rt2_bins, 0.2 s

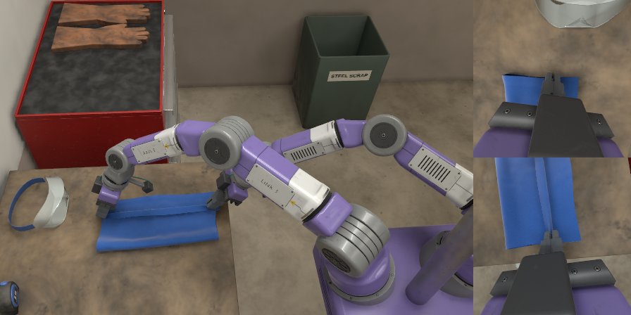R 318 437 930, -3 59 -81, 100 5 0, 3. L 309 742 932, -11 40 -91, 98 -13 -17, 4. Camera -391 485 1974, 64 -10 -76, -10 -99 5

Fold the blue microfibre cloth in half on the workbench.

0 136 129 128 128 128 128 252 137 129 128 128 128 128 251
